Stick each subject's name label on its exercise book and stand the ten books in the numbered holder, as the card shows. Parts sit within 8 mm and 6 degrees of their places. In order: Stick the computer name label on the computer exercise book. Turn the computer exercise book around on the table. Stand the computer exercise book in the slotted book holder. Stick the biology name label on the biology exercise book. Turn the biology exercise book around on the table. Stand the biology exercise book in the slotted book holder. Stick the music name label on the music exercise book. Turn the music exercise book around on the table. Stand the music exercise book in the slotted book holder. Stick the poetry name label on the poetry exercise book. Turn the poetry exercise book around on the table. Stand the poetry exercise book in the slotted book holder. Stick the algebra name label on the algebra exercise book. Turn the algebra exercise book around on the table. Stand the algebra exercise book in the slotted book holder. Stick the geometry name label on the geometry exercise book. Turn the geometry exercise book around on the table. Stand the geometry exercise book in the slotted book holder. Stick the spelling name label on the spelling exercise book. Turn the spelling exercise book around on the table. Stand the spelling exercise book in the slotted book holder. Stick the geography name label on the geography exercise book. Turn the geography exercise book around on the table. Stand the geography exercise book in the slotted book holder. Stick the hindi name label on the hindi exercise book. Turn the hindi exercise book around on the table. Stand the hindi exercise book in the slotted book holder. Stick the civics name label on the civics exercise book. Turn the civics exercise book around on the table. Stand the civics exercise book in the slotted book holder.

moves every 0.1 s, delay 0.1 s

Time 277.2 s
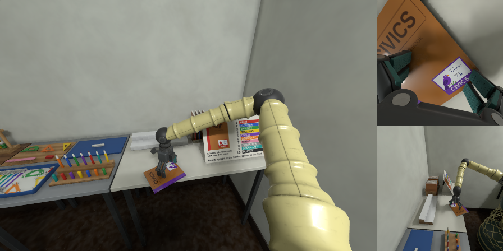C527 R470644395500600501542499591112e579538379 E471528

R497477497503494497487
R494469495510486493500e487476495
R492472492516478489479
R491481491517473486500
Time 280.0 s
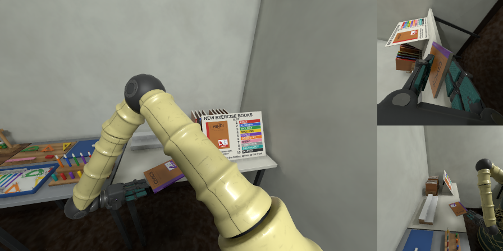C527 R445636357577532555474595481036e470521348 E471528

R508515506506500492500e470508477
R514515510505500493500e479509485
R519510513503500496500e496506500
R521507513e505503507
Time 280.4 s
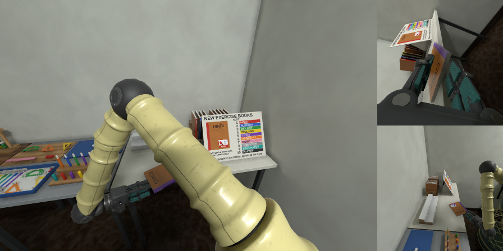C527 R449641360580522556482597487036e462524343 E471528

R516505511500500500464e507501507
R508500506e505499504
R502496501500500500500e503497501
R500492499
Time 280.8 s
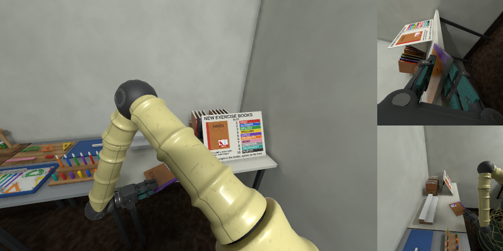C527 R456643365580521556483598488018e464525345 E471528

R500491499
R500494500
hold
hold
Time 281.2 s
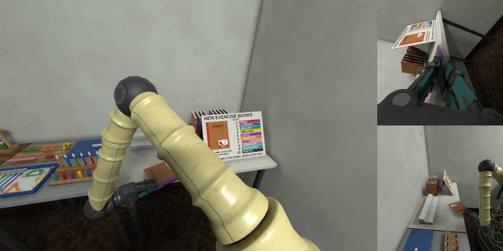C527 R456640365580519556484598489011e464522344 E471528

R501485502498500503500
R503468506495500505500e529466504
R508455514491500509500e552453511
R513450523488500512500e568449514
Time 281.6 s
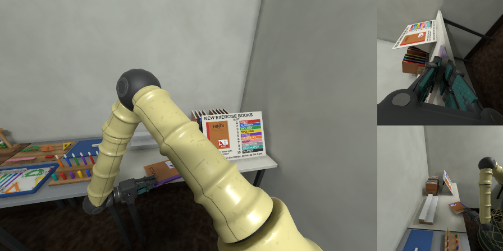C527 R456633366579524556481597485011e470515345 E471528

R515452529486500514500e579454516
R515456531485500515500e582462514
R516459531485499516500e580467507
R517460532486499516500
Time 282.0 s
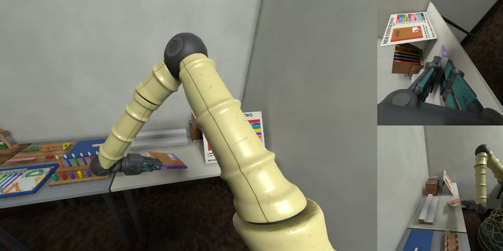C527 R462613377571552548461585465010e504496351 E471528

R517459532488500516500
R517459535490501517500e578494507
R519459536493502516500e574500505
R521460537495503515500
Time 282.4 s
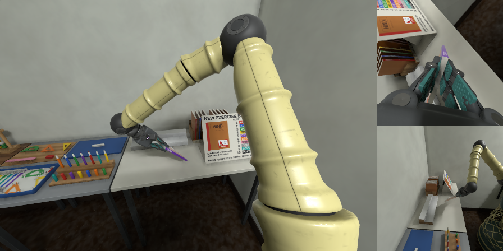C527 R469596391553577535442564450010e540488354 E471528

R522460536497505514500
R522460536499506514500
R523460536501507513500e545506496
R525460536503509512500e540507496
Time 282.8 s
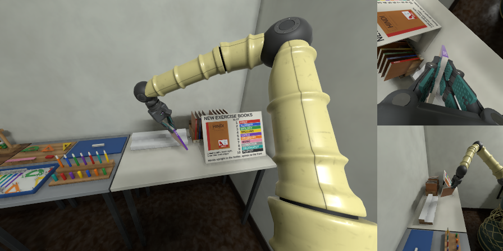C527 R479579407536589527426545451010e566490353 E471528

R526461537503510511500
R525461537504510511500
R526462536504509510500
R529464536503509510500e524508497
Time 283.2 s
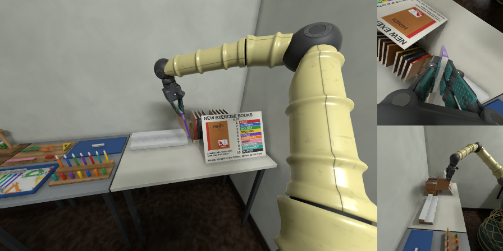C527 R491562424523594525412531464010e582493351 E471528

R532465536501509509500e523510499
R535467535501508509500
R536468534501507508500
R538469532500506507500
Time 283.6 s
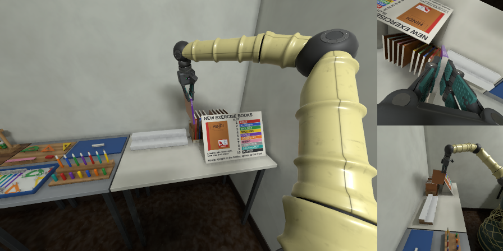C527 R505547439512596524405518476010e591496350 E471528

R541472531499504505500e511509502
R544476530498503504500e510511503
R546480529497502504500e507510504
R546484529497501503500e503509506
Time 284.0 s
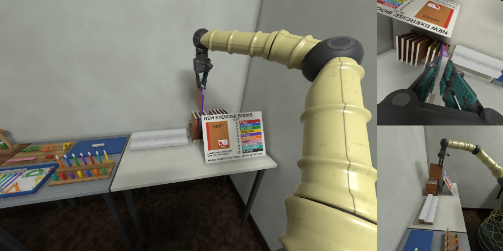C527 R523535453505598521402508482010e596500350 E471528

R542496531496501502500e497511511
R537509533494501501500e489515517
R524523528494500500500
R508532520495500499500
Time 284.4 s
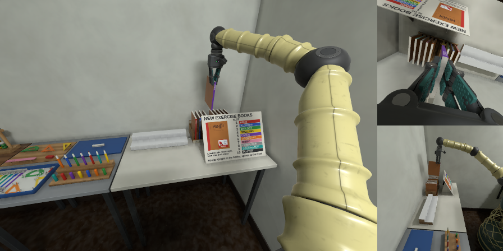C527 R542533467500599512401502483010e595506356 E471528

R499535511496500498500
R497534506497500499500
R497535504497500499500
R499536505497500499500
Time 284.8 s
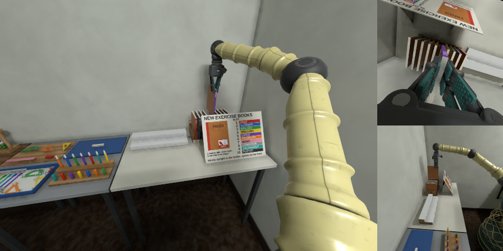C527 R544548473501600504401502483010e591512362 E471528

R498535506
R498530505499500500500e501514508
R499518502499500500500e501511506
hold
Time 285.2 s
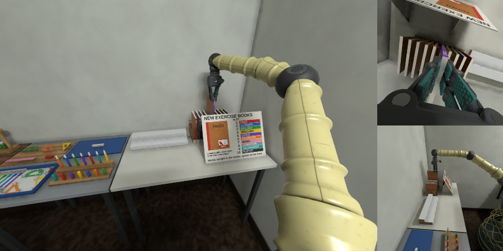C527 R544564476502600501402502483010e590517365 E471528

hold
hold
hold
hold
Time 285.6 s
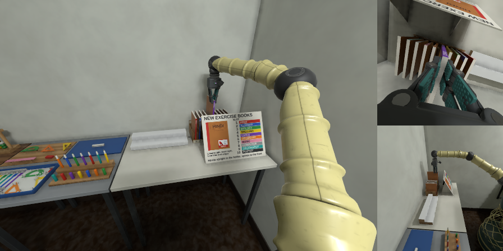C527 R544565476502600500401502483010e590519366 E471528

R499512499
R499526499501500499500
R500533501
R500533503502500500500
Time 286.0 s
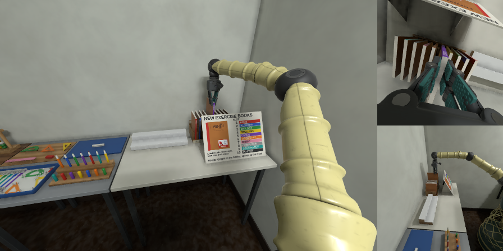C527 R544571476503600500402503483010e591520366 E471528

R498532502
R498530502502500501500
R498525501e505511504
R499521500e505511503
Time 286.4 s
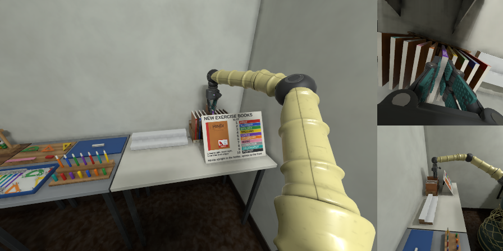C527 R543586478502600502402503483010e594524368 E471528

R499518499499500500500
R499516500498500499514
R499509500499500499506
hold
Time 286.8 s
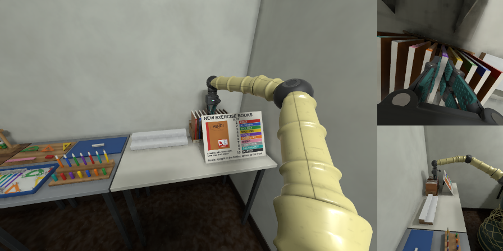C527 R543595478503600501401503483017e593528369 E471528

R501502499
hold
hold
hold
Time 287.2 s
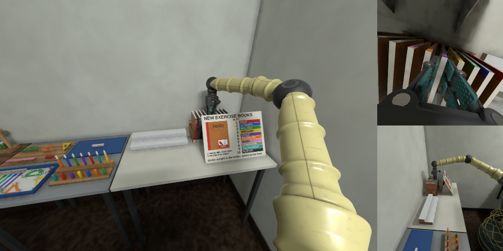C527 R543596478503600501402503483017e593529369 E471528

hold
hold
R499499499
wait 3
R499486499
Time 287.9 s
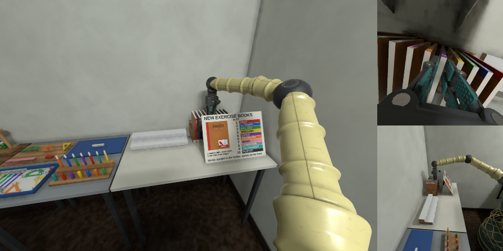C527 R543596478503600501402503483017e594528369 E471528

R498473499500500500515
R497462499
R497458500500500500538
R498459500e492489498
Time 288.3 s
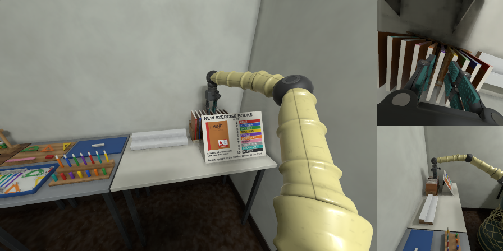C527 R543584478503600501402503483037e592525368 E471528

R498462498500500500533
R496463492
R494462484500500500533
R492463474
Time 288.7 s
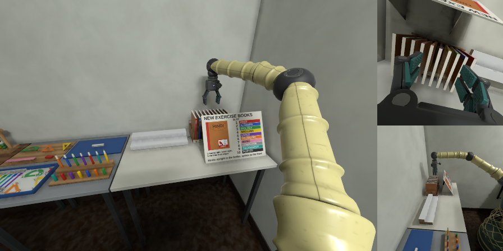C527 R541567476503600501402503483083e589519366 E471528

R492466469
R493475472
R493483479e510493491
R495492488e505499497
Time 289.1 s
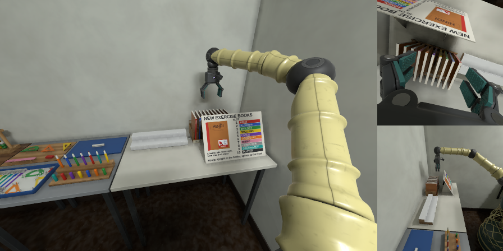C527 R538554465503600501402503483100e595511360 E471528

hold
hold
hold
hold
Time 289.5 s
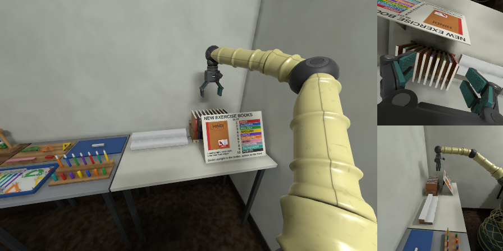C527 R538553462503600501402503483100e596511359 E471528

hold
hold
hold
hold
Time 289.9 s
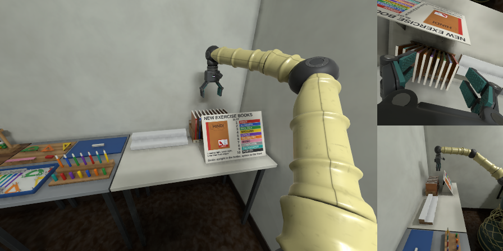C527 R538553463503600501402503483100e596511359 E471528

hold
hold
hold
hold
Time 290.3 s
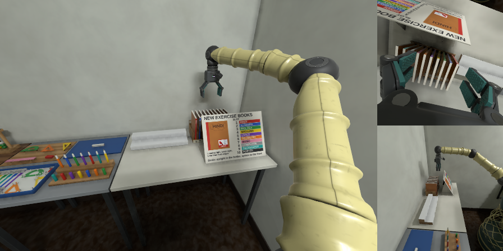C527 R538553463503600501402503483100e596511359 E471528

done
